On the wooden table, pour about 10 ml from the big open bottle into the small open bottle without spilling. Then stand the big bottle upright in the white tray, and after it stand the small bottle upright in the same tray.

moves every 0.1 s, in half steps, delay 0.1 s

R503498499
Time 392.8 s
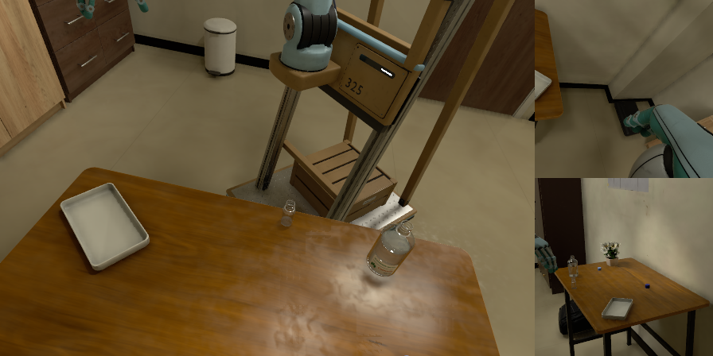C546 R423572437500600500417500445096t515488623i521606624m504606625r487607622l472604602e519481500

hold
R501498498
R502498494497500501500
R502500489
R506500485496500499500
R506502477494500501500
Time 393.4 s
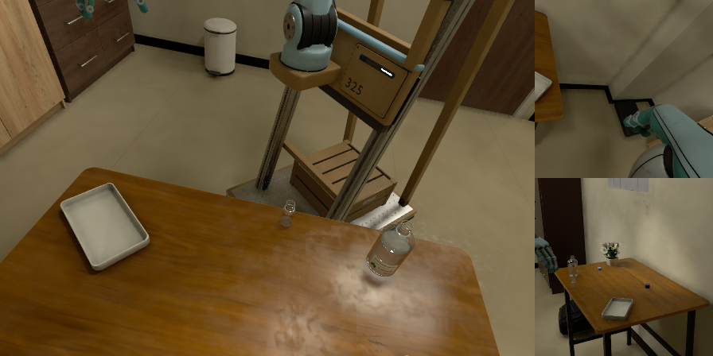C546 R423572437500600499416500445096t515488623i521606624m504606625r487607622l472604602e518481500

R507502471493498500500
R508502467491498499500
R510504461489498498500
R512504457488500499500
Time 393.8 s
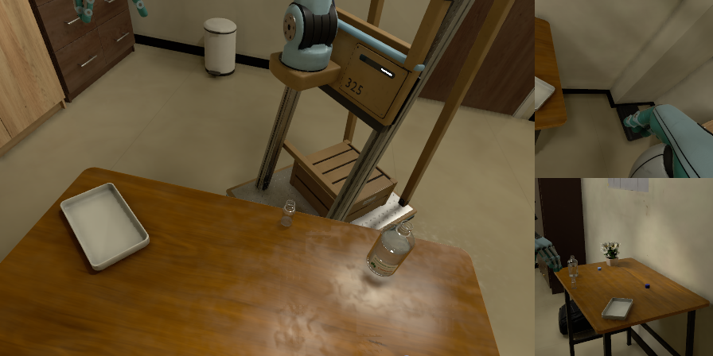C546 R423572432500600496417498444096t515488623i521606624m504606625r487607622l472604602e517481500

R514504451487500498500
R516506448487500498500
R516506444484498499500
R520508439482498498500
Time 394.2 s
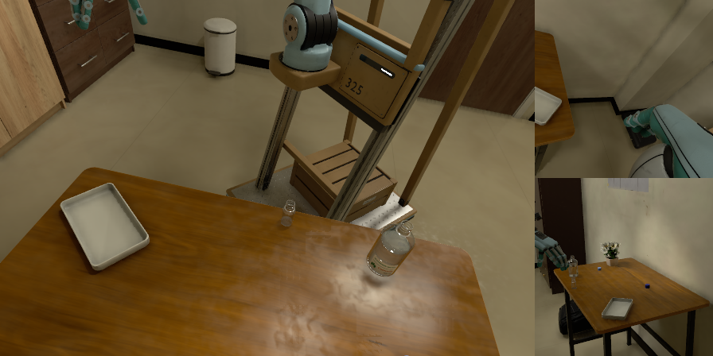C546 R425573424501599489417495445096t515488623i521606624m504606625r487607622l472604602e514481499

R522508435481500497500
R525508430482500495500
R529510428482500495500
R532510425480500494500
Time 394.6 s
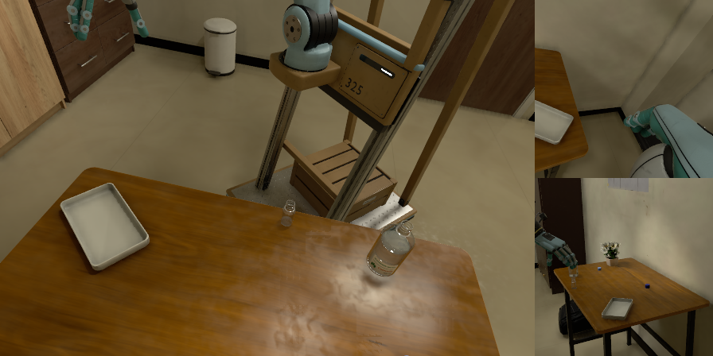C546 R429575413503598478417491445096t515488623i521606624m504606625r487607622l472604602e510482498

R535512423480498494500
R539512420480498491500
R543514418480500491500
R548516419479500488500
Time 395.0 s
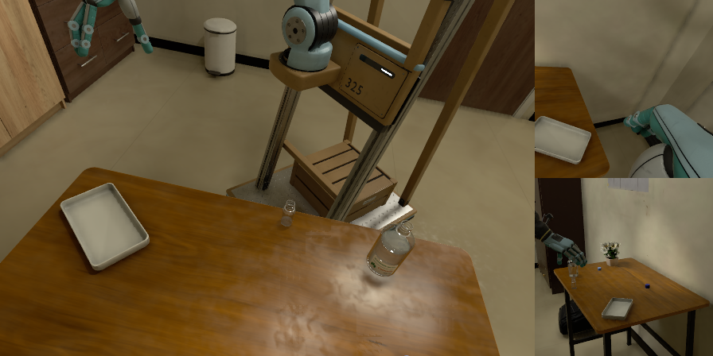C546 R434577400508594468417488445096t515488623i521606624m504606625r487607622l472604602e505483495

R552516417479500488500
R556518417479500488500
R560518418480500487500
R565520418480500487500
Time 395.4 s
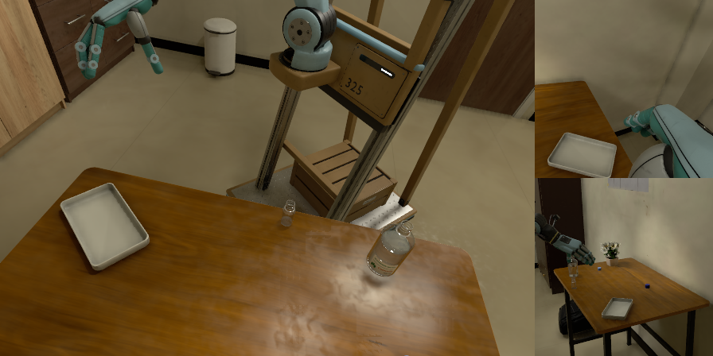C546 R442580385514589457416487447096t515488623i521606624m504606625r487607622l472604602e500485490

R568522421481500485500e471510454
R573524421481502485500e475510447
R576524423482502483500e478510444
R579526426482502483500e477510441
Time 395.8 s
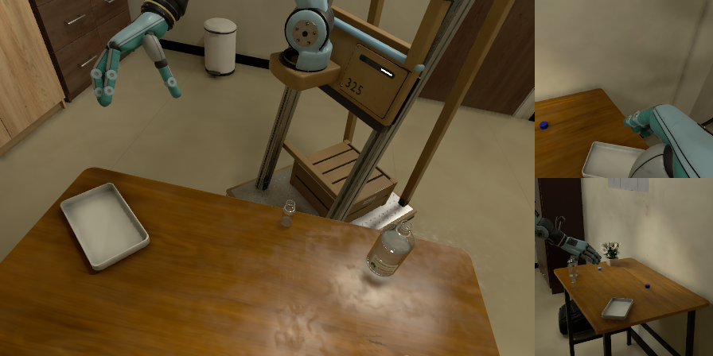C546 R454583371521582447415489448096t515488623i521606624m504606625r487607622l472604602e495486483

R583528431482500483500e481512439
R585528435485500483500e486512435
R588528438487502484500e490512433
R591530441487502484500e494512431
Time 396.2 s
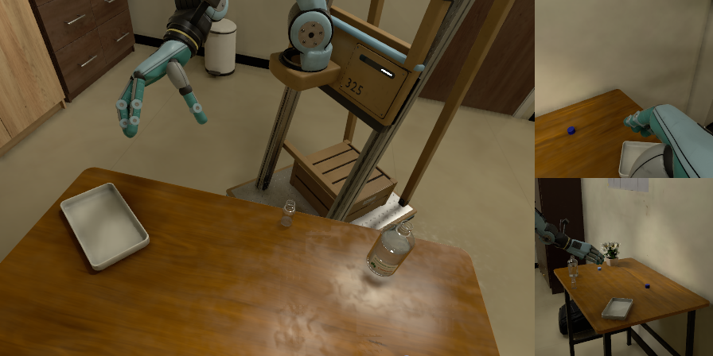C546 R467588359529574440414492450096t515488623i521606624m504606625r487607622l472604602e491488473

R592532446487502484500e499512427
R594532450488502485500e504514426
R595532456491502484500e510512425
R596534461491502484500e514512425
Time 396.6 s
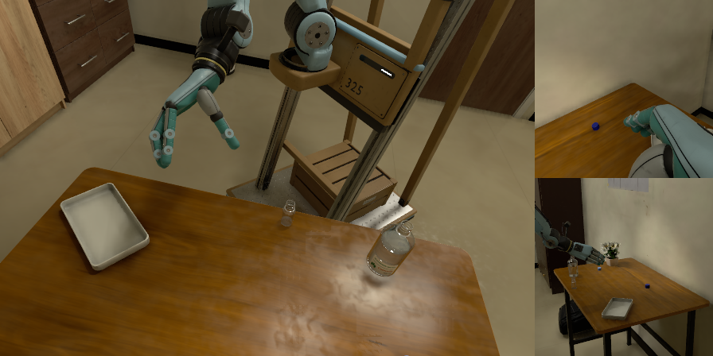C546 R482593349535567434413497451096t515488623i521606624m504606625r487607622l472604602e491490461

R596534466492502487500e520512424
R594532472492500487500e524514425
R593532476492500487500e530514426
R593530481492500490500e537514428
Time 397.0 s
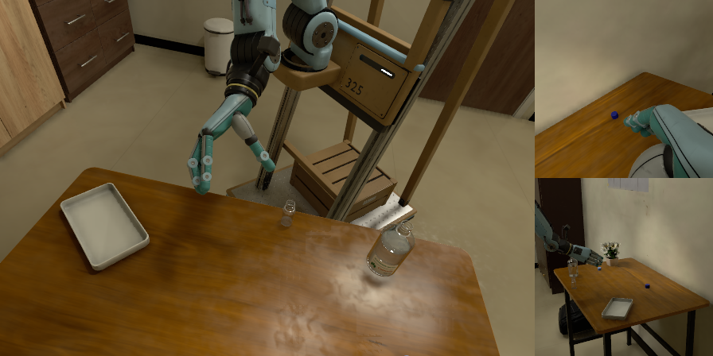C546 R498599342539560431412502452096t515488623i521606624m504606625r487607622l472604602e493493448

R592530485492502490500e541514429
R590528491494502491500e546514432
R588528494494500491500e548514436
R586524498493500493500e553514439
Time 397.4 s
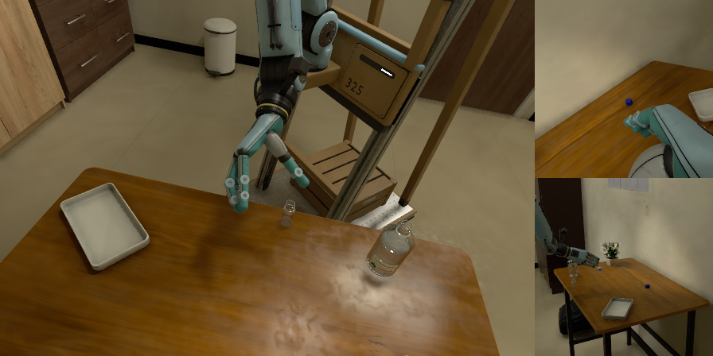C546 R514604339543555428412505452096t515488623i521606624m504606625r487607622l472604602e500495436

R582522500492500494500e555514443
R580522503493500496500e557514447
R576520508493498496500e560512451
R574516509492498497500e562512455
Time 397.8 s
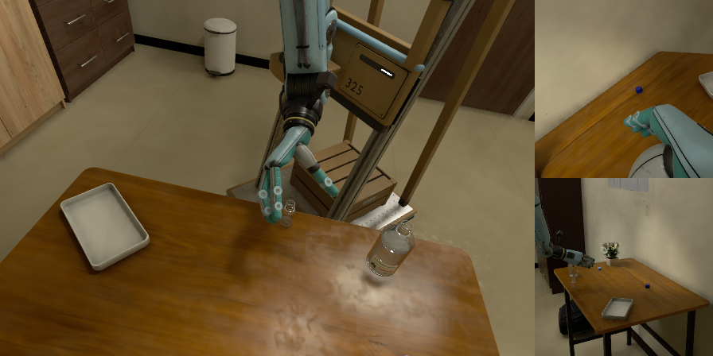C546 R527608339545550426413507452096t515488623i521606624m504606625r487607622l472604602e509497427

R570514511492498497500e563512460
R567512512492498497500e563512463
R563510514492498497500e563510468
R560508514491498499500e563510470
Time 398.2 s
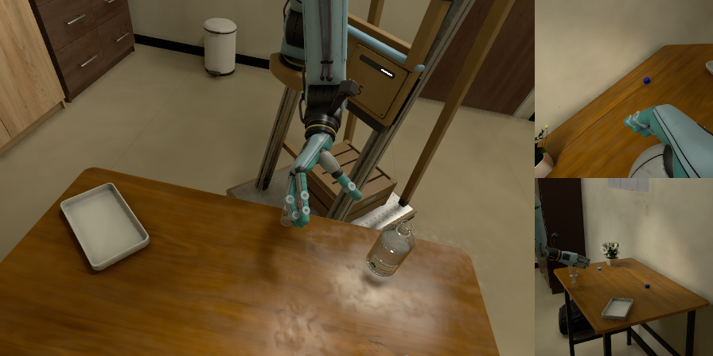C546 R539611340546546424413506451096t515488623i521606624m504606625r487607622l472604602e519499420

R556506516493498500500e560510475
R554506517493498500500e557510480
R551504518493496500500e554510484
R546502517493496500500e553510485
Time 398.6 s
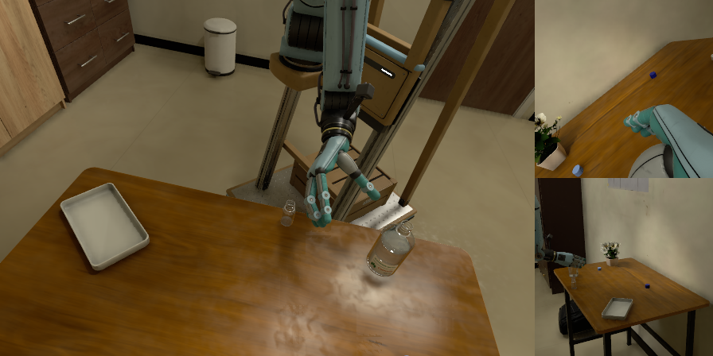C546 R549612343548542423414505449096t515488623i521606624m504606625r487607622l472604602e529501415

R542500516493496500500e551508489
R538498516493498500500e548506489
R536498515494498498500e544508491
R532498514494498498500e541506494
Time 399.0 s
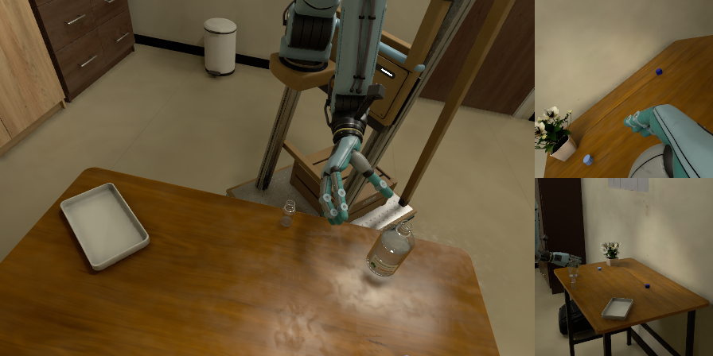C546 R556612345549539422415503447096t515488623i521606624m504606625r487607622l472604602e538502413

R527498513494498498500e537506496
R525498512494496501500e533506498
R524498511e527506499
R518498510496498499500e523504498
